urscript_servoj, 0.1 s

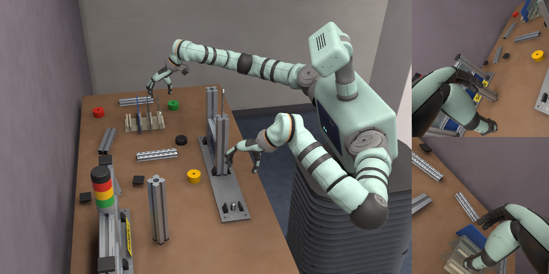R joints 75 68 -28 73 92 -93 45, 684 -402 203, -1 0 -100, 100 -3 -1, 58, tips 6 5 104, 18 75 106, 3 76 106. L joints 80 85 -30 124 113 -89 62, 505 205 288, 11 -5 -99, -88 45 -12, 59, tips 6 -4 104, 18 -75 105, 3 -76 105. Torso joints 129. Base. Camera 805 1224 1142, -15 -80 -58, -98 18 0
servoj([1.3117, 1.1821, -0.4957, 1.2720, 1.6087, -1.6288, 0.7843]) # right
rq_move(70) # right
set_thumb([0.006, 0.005, 0.104]) # right
set_index([0.018, 0.075, 0.106]) # right
set_middle([0.003, 0.076, 0.106]) # right
servoj([1.4032, 1.4895, -0.5167, 2.1683, 1.9660, -1.5503, 1.0825]) # left
rq_move(69) # left
set_thumb([0.006, -0.004, 0.104]) # left
set_index([0.018, -0.075, 0.105]) # left
set_middle([0.003, -0.076, 0.105]) # left
set_torso([0.129])
set_base([0.000, 0.000, 0.0000])

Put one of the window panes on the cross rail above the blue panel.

servoj([1.3391, 1.2382, -0.4800, 1.3330, 1.6545, -1.6648, 0.8269]) # right
rq_move(69) # right
set_thumb([0.005, 0.004, 0.104]) # right
set_index([0.018, 0.076, 0.106]) # right
servoj([1.4802, 1.5463, -0.5162, 2.1914, 2.0215, -1.5526, 1.0971]) # left
rq_move(67) # left
set_index([0.018, -0.076, 0.105]) # left
set_torso([0.106])
set_base([0.000, 0.000, -0.0001])
